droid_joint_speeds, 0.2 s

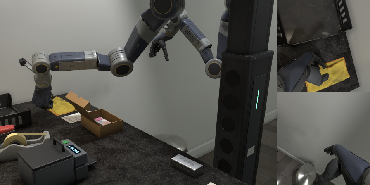R joints -41 16 21 118 -17 -96 11, 440 -95 158, 0 0 -100, 100 0 0, 96, tips 15 -12 123, 21 106 124, 4 106 125, -13 107 122, -28 104 102. L joints 26 44 50 59 -6 -91 44, 490 498 38, 50 -69 -53, -1 -62 79, 8, tips 15 -30 124, 15 -63 125, 6 -44 74, -10 -40 66, -22 -39 60. Torso joints 582. Camera -704 1002 485, 73 -61 -31, -64 -77 0

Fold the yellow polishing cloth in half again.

[0.00, 0.00, 0.00, 0.00, 0.00, 0.00, 0.00, 0.00, 0.000, 0.000, 0.000, 0.000, 0.000, 0.000, 0.000, 0.000, 0.000, 0.000, 0.000, 0.000, 0.000, 0.000, 0.000, 0.15, 0.07, -0.14, 0.03, -0.05, -0.11, -0.32, 0.83, 0.000, 0.017, 0.000, 0.001, -0.016, 0.000, 0.000, 0.000, 0.000, 0.000, 0.000, 0.000, 0.000, 0.000, 0.000, 0.000]
